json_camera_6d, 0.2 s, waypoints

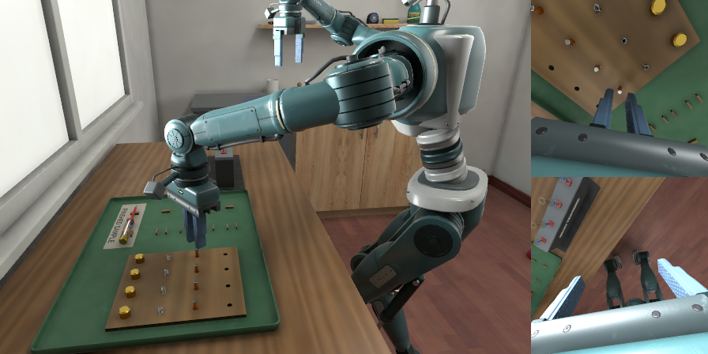R 72 -353 1162, 0 93 38, 55 -32 77, 110. L -134 119 745, 0 93 38, -67 -28 69, 20. Base. Camera 442, 0 -93 -38
{"right": {"position": [0.072, -0.353, 1.162], "rotation": [-0.836, -0.204, 0.509, 0.548, -0.316, 0.774], "gripper": 0.110}, "left": {"position": [-0.134, 0.119, 0.745], "rotation": [-0.744, 0.252, -0.619, -0.668, -0.277, 0.690], "gripper": 0.020}, "base": [0.000, 0.000, 0.000]}

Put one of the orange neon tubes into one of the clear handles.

{"right": {"position": [0.072, -0.353, 1.163], "rotation": [-0.836, -0.204, 0.509, 0.548, -0.316, 0.774], "gripper": 0.110}, "left": {"position": [-0.135, 0.127, 0.749], "rotation": [-0.744, 0.252, -0.619, -0.669, -0.279, 0.689], "gripper": 0.020}, "base": [0.000, 0.000, 0.000]}
